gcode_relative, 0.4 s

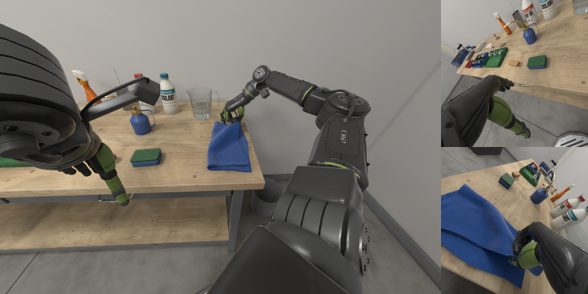R 431 -530 55, 1 0 -100, 69 73 1, 0, tips 9 30 125, 20 36 95, 5 38 92, -13 84 121, -28 49 109. L 357 -55 165, 0 0 -100, -100 0 0, 96, tips 15 12 123, 21 -106 124, 4 -106 125, -13 -107 122, -28 -104 102. Head -47 39. Camera 79 -66 394, 53 -57 -63, -73 -68 0

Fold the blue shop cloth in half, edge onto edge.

T1 G91 G1 X-4.9 Y-5.8 Z-7.1 A0.7 B-0.7 C0.0 S0.0
T2 G91 G1 X0.2 Y0.2 Z-0.1
